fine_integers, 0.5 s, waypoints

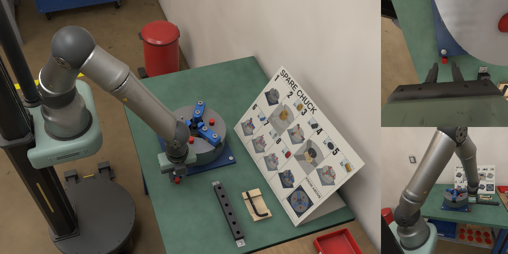R 342 -311 44, 0 0 -100, 100 -1 0, 32. Base. Camera 155 -968 1140, 21 59 -78, 95 -31 1
34220,-31145,4370,-22309,-22115,-5,3150,0,0,0

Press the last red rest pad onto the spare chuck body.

34273,-31043,2037,-22311,-22116,-7,3150,2,-4,-2
